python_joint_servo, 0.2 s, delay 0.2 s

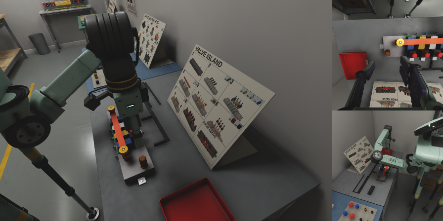R joints -29 110 60 114 58 107 87, 531 -206 192, 0 0 -100, 4 100 0, 61. Torso joints 615. Base. Camera 500 -524 517, 27 72 -64, 91 -40 -6
arm.servo_j([-0.510, 1.924, 1.046, 1.985, 1.011, 1.863, 1.523])
arm.gripper.move(0.061)
torso.move(0.615)
base.move(0.000, 0.000, 0.000)

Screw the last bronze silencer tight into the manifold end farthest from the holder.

arm.servo_j([-0.507, 1.959, 1.027, 1.942, 0.980, 1.884, 1.539])
arm.gripper.move(0.065)
torso.move(0.616)
